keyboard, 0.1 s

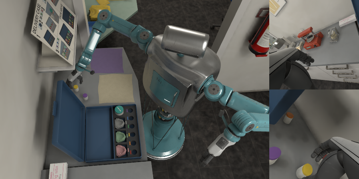R -343 1383 914, 0 100 0, -85 0 -53, 52, tips 15 13 124, 21 81 126, 4 80 125. L 364 1035 339, 0 100 0, 71 0 71, 96, tips 15 12 123, 21 -106 124, 4 -106 125. Base. Camera 1454, 3 84 54, 100 -4 0

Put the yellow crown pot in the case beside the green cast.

R> a2 f5
